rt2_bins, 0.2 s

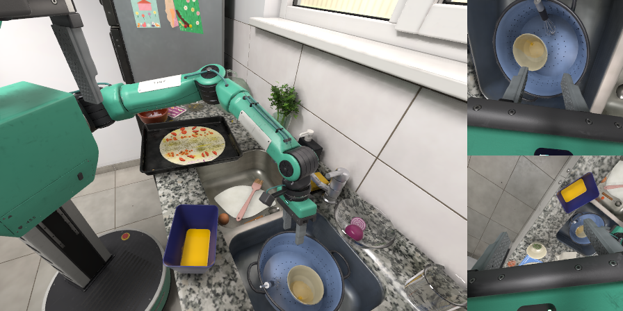R 497 -85 1380, 0 0 -100, 0 100 0, 110. L 780 178 959, 19 -23 -95, -61 73 -30, 50. Camera 724 -175 1479, -26 72 -64, 93 37 4

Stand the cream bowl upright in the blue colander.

0 128 128 128 128 128 128 0 125 129 135 128 128 128 140
